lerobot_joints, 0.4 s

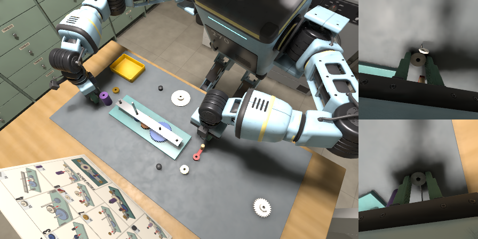R joints 125 31 -102 61 -81 83 -145, 653 -272 23, 0 0 -100, -9 -100 0, 31. L joints 135 41 -110 115 -84 76 81, 458 173 22, 1 0 -100, -16 99 0, 31. Torso joints 361. Base. Camera 713 291 676, -32 -32 -89, -70 72 0
{"right_j1.pos": 125.3, "right_j2.pos": 30.7, "right_j3.pos": -102.3, "right_j4.pos": 61.1, "right_j5.pos": -81.5, "right_j6.pos": 83.5, "right_j7.pos": -145.5, "right_grip.pos": 28, "left_j1.pos": 135.0, "left_j2.pos": 40.9, "left_j3.pos": -109.8, "left_j4.pos": 115.5, "left_j5.pos": -84.5, "left_j6.pos": 76.1, "left_j7.pos": 81.1, "left_grip.pos": 28, "t1.pos": 360.9, "forward.pos": 0.0, "left.pos": 0.0, "turn_left.pos": 0.0}

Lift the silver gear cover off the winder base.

{"right_j1.pos": 125.3, "right_j2.pos": 30.7, "right_j3.pos": -102.3, "right_j4.pos": 61.2, "right_j5.pos": -81.5, "right_j6.pos": 83.5, "right_j7.pos": -145.4, "right_grip.pos": 43, "left_j1.pos": 135.0, "left_j2.pos": 41.1, "left_j3.pos": -109.8, "left_j4.pos": 115.5, "left_j5.pos": -84.5, "left_j6.pos": 76.1, "left_j7.pos": 81.0, "left_grip.pos": 42, "t1.pos": 360.9, "forward.pos": 0.0, "left.pos": 0.0, "turn_left.pos": 0.0}
